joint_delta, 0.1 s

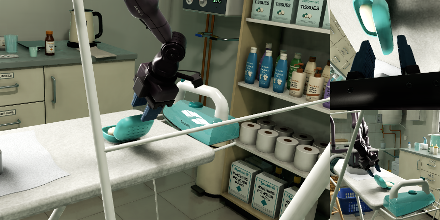R joints 33 52 13 89 21 54 -39, 422 -98 988, 0 50 -87, 0 -87 -50, 37. Camera -78 -807 1272, 59 75 -31, 80 -60 6

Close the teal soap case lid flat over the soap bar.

R500501500501500498500495
